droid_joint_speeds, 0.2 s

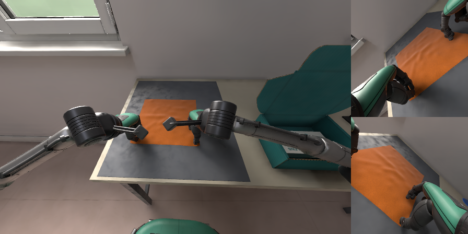R joints 73 41 -72 129 34 -91 72, 458 -43 15, 1 1 -100, 99 13 1, 52, tips 15 9 124, 24 72 125, 7 81 125, -10 40 66, -22 39 60. L joints 33 57 -31 143 33 -87 53, 432 167 15, 2 0 -100, -100 9 -2, 0, tips 15 -37 124, 20 -48 121, 4 -46 118, -10 -40 66, -21 -39 60. Torso joints 159. Base. Head 3 34. Camera 189 5 395, 67 5 -74, 6 -100 -1

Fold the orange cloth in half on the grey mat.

[0.00, 0.00, 0.00, 0.00, 0.00, 0.00, 0.00, 0.49, 0.000, 0.000, 0.000, 0.000, -0.012, 0.000, -0.004, 0.021, 0.001, 0.000, 0.000, 0.000, 0.000, 0.000, 0.000, 0.00, 0.00, 0.00, 0.00, 0.00, 0.00, 0.00, 1.00, 0.000, 0.000, 0.000, 0.000, 0.000, 0.000, 0.000, 0.000, 0.000, 0.000, 0.000, 0.000, 0.000, 0.000, 0.000, 0.000, 0.000, 0.000, 0.00, 0.00, 0.00]
